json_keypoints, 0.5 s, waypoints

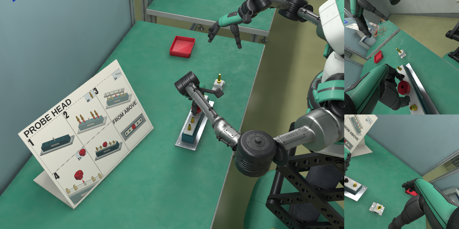R 486 -104 220, 0 0 -100, 100 0 0, 96, tips 15 -12 123, 21 106 124, 4 106 125, -13 107 122, -28 104 102. L 500 148 92, 2 0 -100, -7 100 0, 29, tips 15 -16 124, 15 -77 126, 7 -43 74, -10 -40 66, -22 -39 59. Base. Camera 203 1074 1036, 28 -64 -71, -92 -40 0
{"right": {"points": [486.1, -103.7, 340.3, 428.0, -103.7, 220.3, 544.0, -103.7, 220.2], "thumb": [14.9, -12.0, 123.1], "index": [21.1, 105.6, 124.2], "middle": [3.9, 106.3, 125.3], "ring": [-12.6, 106.7, 121.6], "little": [-28.2, 104.3, 102.2]}, "left": {"points": [498.3, 148.1, 211.7, 498.6, 172.5, 91.6, 502.1, 123.6, 91.7], "thumb": [14.9, -16.0, 124.3], "index": [15.1, -77.0, 125.8], "middle": [6.6, -43.1, 74.1], "ring": [-9.9, -40.0, 66.1], "little": [-21.7, -39.5, 59.2]}, "base": [0.0, 0.0, 0.000]}

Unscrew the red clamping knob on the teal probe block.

{"right": {"points": [486.2, -103.8, 340.2, 428.1, -103.8, 220.2, 544.1, -103.8, 220.2]}, "left": {"points": [498.3, 148.1, 211.7, 499.4, 161.0, 91.7, 501.3, 135.2, 91.7], "thumb": [16.0, -28.9, 123.0], "index": [16.5, -62.5, 123.8], "middle": [6.6, -43.2, 71.6], "ring": [-9.9, -40.0, 63.6], "little": [-20.7, -39.5, 57.2]}, "base": [0.2, 0.1, 0.000]}
